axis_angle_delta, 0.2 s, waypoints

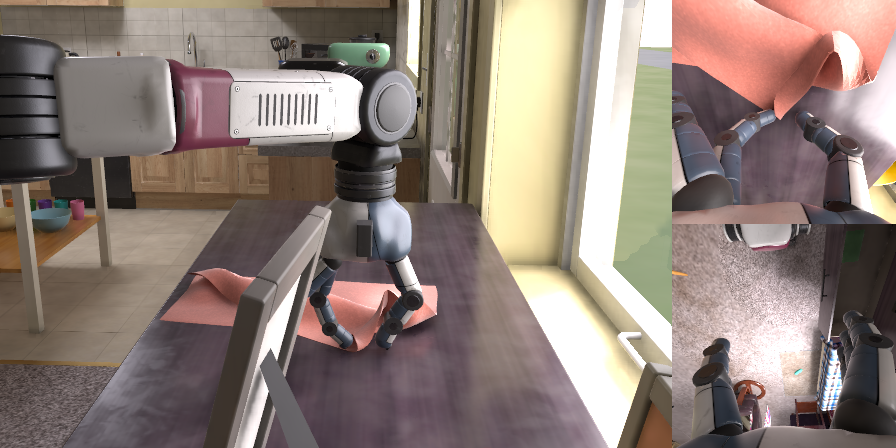R 454 73 1229, 0 0 -100, 0 100 0, 126, tips 0 -75 145, 23 74 147, 0 74 147, -23 74 147. L -65 828 1070, 0 0 -100, -1 100 0, 22, tips 0 22 145, 23 -103 129, 0 -17 146, -23 -102 129. Camera 606 828 1382, -96 -4 -28, -4 100 1

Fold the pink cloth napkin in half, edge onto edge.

right position: 0.0 0.0 0.0
left position: 0.0 -0.6 0.0; rotation: -0.10 0.03 -0.99 0.5; gripper: 0.9; thumb: 0.0 -0.6 0.0; index: 0.0 0.0 0.0; middle: 0.0 0.8 0.0; ring: 0.0 0.0 0.0
